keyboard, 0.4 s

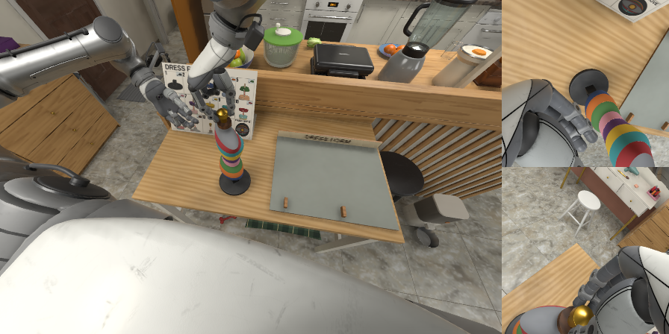R -70 279 322, 20 98 1, -98 20 -8, 21, tips 15 32 136, 26 69 137, 7 68 137, -11 44 71. L -180 355 386, 78 10 -62, 5 -99 -9, 27, tips 14 -24 135, 25 -68 137, 7 -66 137, -11 -43 72. Base. Camera 655, 0 86 52, 100 0 0

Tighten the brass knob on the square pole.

R> a1 f1 w1 e36 x15
